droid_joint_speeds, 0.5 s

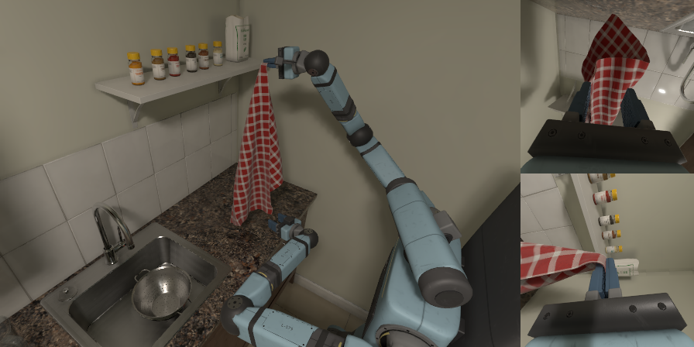R joints 119 25 -60 73 -135 77 -50, 699 -212 1726, 99 0 -14, 14 0 99, 2. L joints 74 4 -93 102 -7 -85 89, 575 -148 1111, 95 -24 -18, 24 97 0, 50. Torso joints 351. Camera 200 655 1921, 42 -72 -54, -84 -53 6

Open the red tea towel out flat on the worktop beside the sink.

[0.00, 0.00, 0.00, 0.00, 0.00, 0.00, 0.00, 0.99, 0.01, -0.03, 0.00, -0.04, 0.01, 0.00, 0.00, 0.47, 0.000]
